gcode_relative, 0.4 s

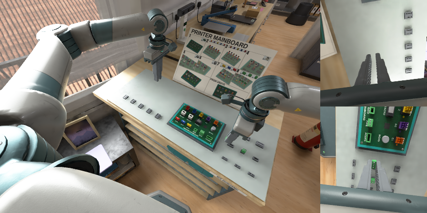R 472 -102 906, 0 0 -100, 99 -16 0, 11. L 624 297 960, 0 1 -100, -99 17 0, 13. Base. Camera 124 34 1420, 56 28 -78, 45 -90 0

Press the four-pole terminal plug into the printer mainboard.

T1 G91 G1 X-9.0 Y47.3 Z-9.0 A0.0 B0.0 C0.0 S0.0
T2 G91 G1 X0.2 Y1.0 Z-0.4
